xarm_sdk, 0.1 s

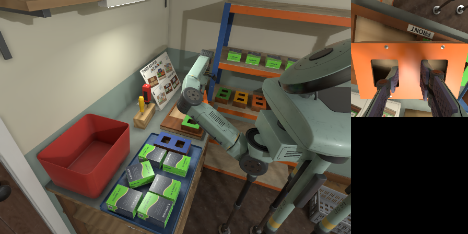R 410 -511 168, 4 2 -100, 4 100 2, 35. Base. Camera 588 548 788, -3 -80 -60, -100 -1 6
arm.set_servo_cartesian([409.8, -511.0, 168.1, 178.7, 2.2, 177.8])
arm.set_gripper_position(249)
base.move(0.0, 0.0, 0.0)

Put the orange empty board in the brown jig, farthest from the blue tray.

arm.set_servo_cartesian([385.2, -561.4, 161.1, 178.9, 2.6, 165.8])
arm.set_gripper_position(0)
base.move(0.0, 0.1, 0.0)
